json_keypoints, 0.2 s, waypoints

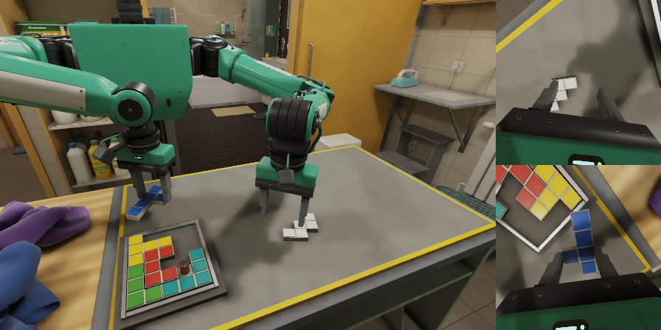R 521 2 93, -1 0 -100, -52 -85 0, 54. L 669 255 81, 1 0 -100, -64 -77 -1, 68. Camera 1032 50 427, -83 29 -48, 33 95 1
{"right": {"points": [522.4, 2.1, 212.7, 540.7, 34.1, 92.6, 502.1, -29.2, 92.8]}, "left": {"points": [668.1, 255.5, 200.8, 641.2, 221.4, 80.6, 697.2, 289.5, 81.0]}}

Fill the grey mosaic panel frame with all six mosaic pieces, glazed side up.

{"right": {"points": [551.1, 15.2, 213.9, 575.2, 35.2, 93.6, 525.6, -5.9, 94.1]}, "left": {"points": [661.3, 303.0, 193.5, 640.9, 264.0, 73.5, 680.9, 342.6, 73.5]}}
